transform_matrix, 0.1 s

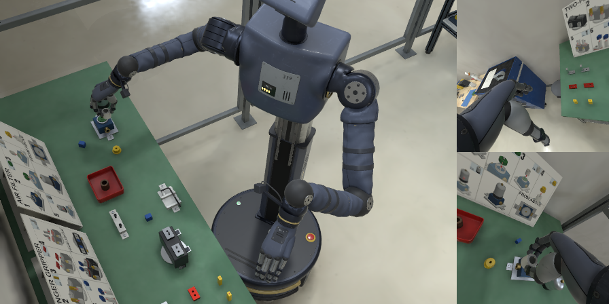R 250 -602 155, 0 0 -100, 63 -78 0, 20, tips 15 29 124, 25 64 125, 6 65 125, -10 43 56, -22 41 51. L 554 199 305, 0 0 -100, -100 0 0, 96, tips 15 12 123, 21 -106 124, 4 -106 125, -13 -107 122, -28 -104 102. Base. Camera 1194 387 1658, -53 -27 -80, -48 88 2
right matrix: 0.775 0.631 0.005 0.250 0.631 -0.775 0.004 -0.602 0.006 0.000 -1.000 0.155; gripper: 0.020; thumb: 0.015 0.029 0.124; index: 0.025 0.064 0.125; middle: 0.006 0.065 0.125; ring: -0.010 0.043 0.056; little: -0.022 0.041 0.051
left matrix: 0.000 -1.000 -0.001 0.554 -1.000 0.000 0.000 0.199 0.000 0.001 -1.000 0.305; gripper: 0.096; thumb: 0.015 0.012 0.123; index: 0.021 -0.106 0.124; middle: 0.004 -0.106 0.125; ring: -0.013 -0.107 0.122; little: -0.028 -0.104 0.102
base: 0.000 0.000 0.000

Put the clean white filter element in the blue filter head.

right matrix: 0.851 0.525 0.005 0.230 0.525 -0.851 0.004 -0.644 0.006 0.000 -1.000 0.151; gripper: 0.005; thumb: 0.017 0.059 0.112; index: 0.021 0.048 0.120; middle: 0.005 0.049 0.117; ring: -0.010 0.043 0.055; little: -0.021 0.041 0.051
left matrix: 0.000 -1.000 0.000 0.554 -1.000 0.000 0.000 0.199 0.000 0.000 -1.000 0.305
